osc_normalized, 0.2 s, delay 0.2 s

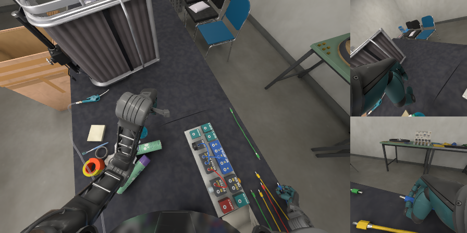R 67 -662 32, 47 16 -87, 31 -95 0, 2, tips 17 35 106, 18 59 108, 7 45 62, -10 43 55. L 450 91 419, 0 0 -100, -100 0 0, 11, tips 18 -28 106, 18 -65 107, 6 -43 75, -10 -41 66. Base. Head 0 69. Camera 216 0 894, 36 0 -93, 0 -100 0

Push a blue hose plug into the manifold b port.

[0.131, 0.027, 0.010, 0.000, 0.000, 0.000, 0.99, 0.000, 0.000, 0.000, 0.000, 0.000, 0.000, 0.000, 0.000, 0.000, 0.000, 0.000, 0.000, 0.000, 0.000, 0.000, 0.000, 0.000, 0.000, 0.76, 0.000, 0.000, 0.000, 0.000, 0.000, 0.000, 0.000, 0.000, 0.000, 0.000, 0.000, 0.000, 0.000, 0.000, 0.000, 0.000, 0.000]
